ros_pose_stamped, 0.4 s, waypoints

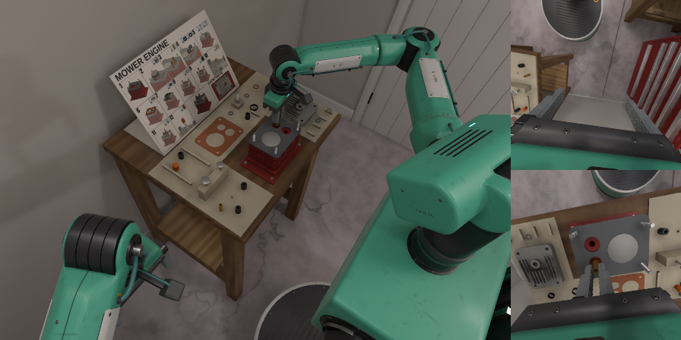R 527 -334 146, 0 0 -100, -1 100 0, 11. L 420 298 329, 0 0 -100, 0 100 0, 110. Base. Camera 181 337 971, 29 -47 -83, -82 -58 4
right_pose: {position: {x: 0.5270, y: -0.3338, z: 0.1458}, orientation: {x: 0.004, y: -1.000, z: -0.001, w: 0.002}}
right_gripper: {position: 0.0107}
left_pose: {position: {x: 0.4200, y: 0.2978, z: 0.3294}, orientation: {x: 0.000, y: -1.000, z: -0.001, w: 0.001}}
left_gripper: {position: 0.1100}
base: {forward: 0.0000, left: 0.0000, turn_left: 0.000}

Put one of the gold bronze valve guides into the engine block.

right_pose: {position: {x: 0.5280, y: -0.3337, z: 0.1419}, orientation: {x: 0.001, y: -1.000, z: -0.004, w: 0.000}}
right_gripper: {position: 0.0000}
left_pose: {position: {x: 0.4198, y: 0.2980, z: 0.3294}, orientation: {x: 0.000, y: -1.000, z: 0.000, w: 0.000}}
base: {forward: 0.0006, left: 0.0002, turn_left: 0.000}
